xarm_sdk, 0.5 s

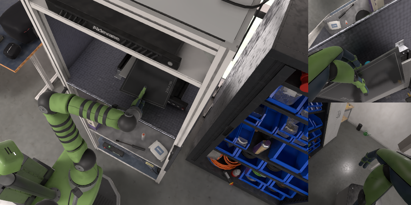R 360 13 980, 0 0 -100, 100 0 0, 118, tips 15 -28 141, 23 110 144, 6 110 144. L 208 609 825, -10 99 -5, -1 5 100, 30, tips 15 -19 147, 23 -63 144, 6 -64 144. Camera 453 82 1891, -15 42 -90, 88 46 7
right.set_servo_cartesian([360.3, 13.1, 980.5, -179.9, 0.1, 90.0])
right.set_gripper_position(850)
right.move_thumb(15.1, -27.7, 140.8)
right.move_index(23.2, 110.2, 143.8)
right.move_middle(6.2, 110.4, 143.8)
left.set_servo_cartesian([208.4, 609.2, 825.3, 92.6, 0.3, -174.4])
left.set_gripper_position(213)
left.move_thumb(15.2, -18.7, 146.6)
left.move_index(23.4, -62.9, 143.8)
left.move_middle(6.5, -63.7, 144.2)

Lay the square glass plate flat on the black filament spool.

right.set_servo_cartesian([360.4, 13.1, 980.4, -179.9, 0.0, 90.0])
left.set_servo_cartesian([208.2, 609.2, 825.3, 92.7, 0.3, -174.4])
left.set_gripper_position(83)
left.move_thumb(15.3, -27.7, 146.6)
left.move_index(23.4, -53.5, 143.8)
left.move_middle(6.5, -52.4, 144.2)
